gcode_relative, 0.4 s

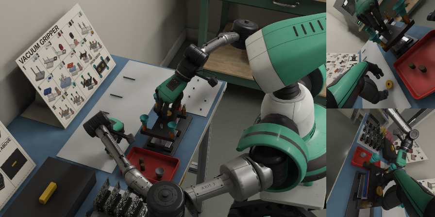R 436 -17 106, 14 -7 -99, 44 90 0, 20, tips 15 30 123, 24 65 125, 6 66 125, -10 41 57, -21 40 52. L 571 146 54, 16 -1 -99, 0 100 -1, 40, tips 15 -20 125, 24 -74 126, 6 -74 125, -10 -40 66, -21 -39 60. Base. Camera 28 1088 1169, 27 -70 -66, -93 -37 0

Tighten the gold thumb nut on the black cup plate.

T1 G91 G1 X-0.2 Y-0.7 Z-0.9 A0.0 B0.1 C6.0 S21.0
T1 M100 (thumb) -3.0 -10.6 3.1
T1 M100 (index) 0.8 6.9 2.0
T1 M100 (middle) 1.4 6.9 2.3
T1 M100 (ring) 0.1 -0.2 1.3
